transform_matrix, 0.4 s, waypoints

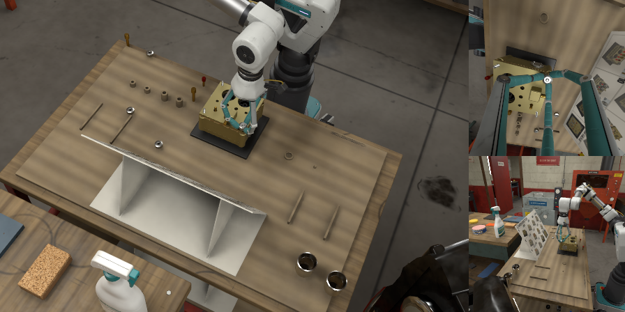R 512 60 126, 0 0 -100, 99 -17 0, 16, tips 0 -13 198, 15 4 199, -10 10 198. Base. Camera 1302 418 1250, -51 -24 -83, -51 86 7
matrix: 0.171 0.985 0.002 0.512 0.985 -0.171 -0.004 0.060 -0.003 0.002 -1.000 0.126; gripper: 0.016; thumb: 0.000 -0.013 0.198; index: 0.015 0.004 0.199; middle: -0.010 0.010 0.198
base: 0.000 0.000 0.000

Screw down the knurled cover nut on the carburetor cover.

matrix: 0.323 0.946 0.003 0.513 0.946 -0.323 0.000 0.061 0.001 0.003 -1.000 0.125; gripper: 0.023; thumb: 0.000 0.010 0.189; index: -0.020 -0.010 0.183; middle: 0.014 -0.015 0.184
